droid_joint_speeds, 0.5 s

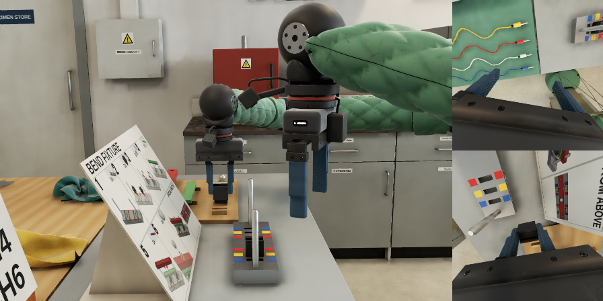R joints 87 28 -78 96 -92 100 -21, 800 -24 109, -1 0 -100, 100 -4 -1, 36. L joints 98 70 -78 110 -81 107 -163, 679 452 233, 0 0 -100, -42 -91 0, 110. Torso joints 566. Camera 802 1063 420, -2 -98 -20, -100 2 -2

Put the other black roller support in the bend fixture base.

[0.01, -0.25, -0.02, -0.10, -0.01, -0.01, 0.15, 0.77, 0.00, 0.00, 0.00, 0.00, 0.00, 0.00, 0.00, 0.00, 0.000]
